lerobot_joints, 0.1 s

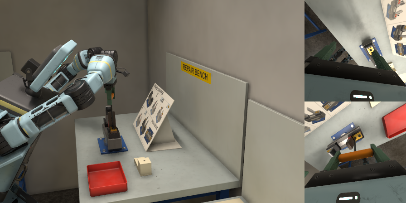R joints 145 -7 -78 61 -71 109 -100, 471 90 1141, 0 1 -100, -11 -99 -1, 89. L joints 165 70 -98 112 -62 115 -78, 382 372 1126, 1 0 -100, 82 -57 0, 110. Torso joints 364. Base. Camera 560 -1385 1546, 7 96 -28, 100 -8 -2
{"right_j1.pos": 145.2, "right_j2.pos": -7.4, "right_j3.pos": -77.6, "right_j4.pos": 60.6, "right_j5.pos": -71.3, "right_j6.pos": 108.6, "right_j7.pos": -99.5, "right_grip.pos": 81, "left_j1.pos": 164.6, "left_j2.pos": 69.8, "left_j3.pos": -98.0, "left_j4.pos": 111.8, "left_j5.pos": -62.1, "left_j6.pos": 114.8, "left_j7.pos": -77.9, "left_grip.pos": 100, "t1.pos": 363.9, "forward.pos": 0.0, "left.pos": 0.0, "turn_left.pos": 0.0}

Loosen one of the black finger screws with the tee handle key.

{"right_j1.pos": 147.0, "right_j2.pos": -7.1, "right_j3.pos": -80.4, "right_j4.pos": 60.7, "right_j5.pos": -68.4, "right_j6.pos": 107.0, "right_j7.pos": -70.6, "right_grip.pos": 72, "left_j1.pos": 164.6, "left_j2.pos": 69.8, "left_j3.pos": -98.0, "left_j4.pos": 111.8, "left_j5.pos": -62.1, "left_j6.pos": 114.9, "left_j7.pos": -77.9, "left_grip.pos": 100, "t1.pos": 363.4, "forward.pos": 0.0, "left.pos": 0.0, "turn_left.pos": 0.0}
